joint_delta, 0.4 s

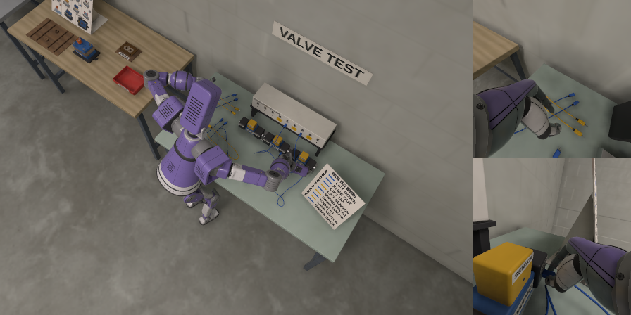R joints 95 54 -121 84 -161 64 -26, 564 -446 61, 48 -10 -87, 26 -93 25, 1, tips 15 37 124, 18 59 125, 7 45 63, -10 43 56. L joints 40 83 -35 130 54 -69 130, 419 298 183, 30 -54 -79, -38 -82 42, 13, tips 15 -27 124, 15 -67 125, 6 -43 74, -10 -40 66. Torso joints 495. Base. Camera -364 -818 2198, 27 31 -91, 78 -62 2

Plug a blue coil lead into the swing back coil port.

R507513500517499497493503t499497500i499502500m500500500r500500500 L500501500501500500501500t500500500i500500500m500499500r500500500 B500500500
